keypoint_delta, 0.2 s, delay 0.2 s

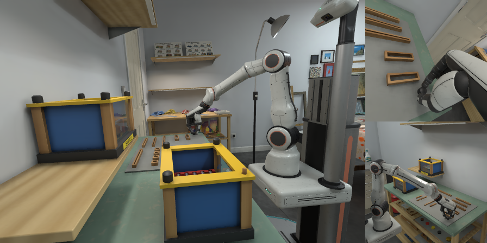R 64 300 1236, -2 100 1, -81 -3 59, 6, tips 21 46 177, 23 83 178, 9 62 91, -14 59 81, -31 59 73. Base. Camera 342, -1 18 98, 100 5 0

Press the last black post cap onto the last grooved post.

R500490499496500503505501497t501511497i502489497m500500499r500501499l501500499 B500500500
